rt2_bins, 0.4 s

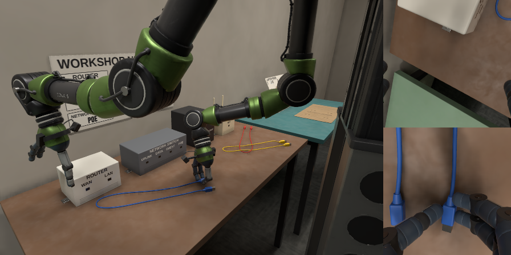R 327 -139 20, 9 -11 -99, 80 -58 14, 10, tips 0 -13 144, 12 14 146, -12 14 146. L 640 222 176, 34 0 -94, -94 0 -34, 126, tips 0 75 145, 12 -74 147, -12 -74 147. Base. Camera 27 560 514, 42 -84 -35, -90 -44 0

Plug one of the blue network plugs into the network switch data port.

0 129 127 126 142 142 129 255 128 127 129 128 128 128 128 128 128 128 128 128 128 128 128 0 128 128 128 128 128 128 128 128 128 128 128 128
